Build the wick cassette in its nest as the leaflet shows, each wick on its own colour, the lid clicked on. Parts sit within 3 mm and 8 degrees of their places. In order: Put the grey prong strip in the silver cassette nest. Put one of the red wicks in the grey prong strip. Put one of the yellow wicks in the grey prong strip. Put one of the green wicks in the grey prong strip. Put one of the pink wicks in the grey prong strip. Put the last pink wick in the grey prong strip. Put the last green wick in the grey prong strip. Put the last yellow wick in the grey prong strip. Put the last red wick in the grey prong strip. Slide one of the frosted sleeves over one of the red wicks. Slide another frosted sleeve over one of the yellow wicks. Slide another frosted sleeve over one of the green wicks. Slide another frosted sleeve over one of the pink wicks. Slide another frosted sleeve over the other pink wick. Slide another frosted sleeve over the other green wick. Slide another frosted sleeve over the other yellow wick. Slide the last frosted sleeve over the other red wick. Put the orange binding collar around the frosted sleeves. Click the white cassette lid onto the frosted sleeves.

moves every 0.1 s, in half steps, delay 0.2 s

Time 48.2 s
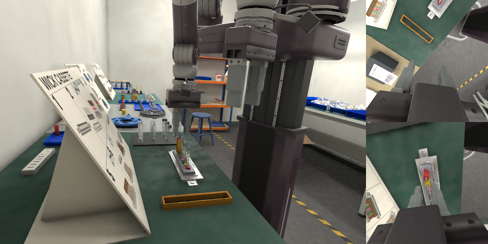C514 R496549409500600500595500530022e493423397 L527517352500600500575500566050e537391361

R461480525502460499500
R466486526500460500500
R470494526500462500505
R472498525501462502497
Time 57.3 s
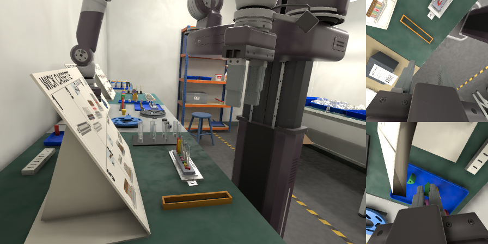C514 R416552431499600500436499423013e441427439 L527517353500600500575500566050e537391361

R582462540501520497500
R594474528501522497500
R601486515501522497500
R605492507501520497500
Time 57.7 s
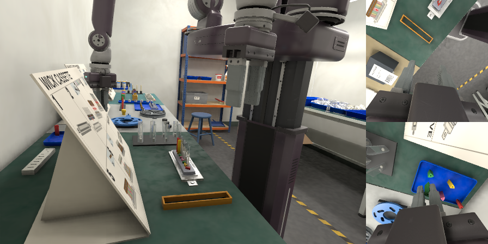C514 R431542439499600500427499432013e446416443 L527517353500600500575500566050e537391361

R604492499500520500500e517490476
R594492474500520500500
R585496450499518498500
R582502436499518498500
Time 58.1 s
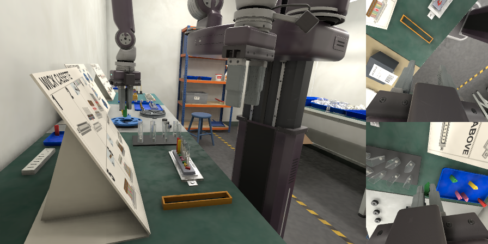C514 R452540440499600500417499444013e451413437 L527517353500600500575500566050e536391360

R585502432497518499500
R587498431497516499500
R587494431497516499500
R585494432499518498500
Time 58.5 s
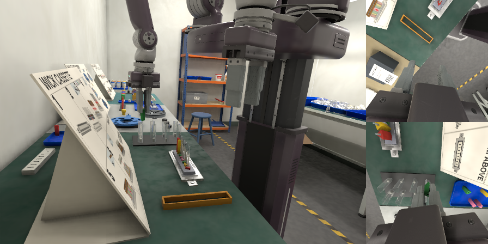C514 R469540427499600501410500456013e464414417 L527517352500600500575500566050e537391360

R579496435498518496500
R571500441496514497500
R564502449496512497500
R555504458498510496500
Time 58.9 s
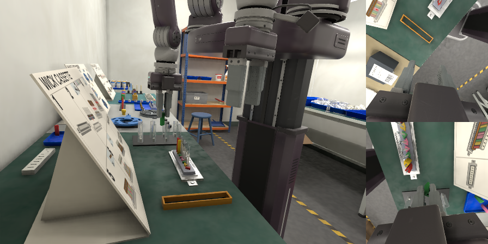C514 R487539413499600501405499468013e485413402 L527517352500600500575500566050e537391360

R547506464499508498500
R531510476
R516514488
R506514495
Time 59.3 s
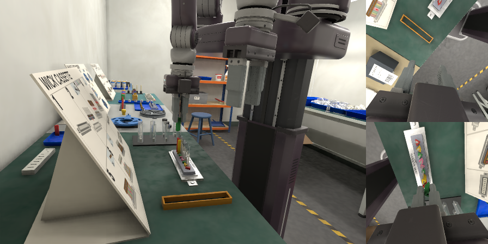C514 R498541404499600500403499474013e497415397 L527517352500600500575500566050e537391360

R502510499
R500504500
hold
hold
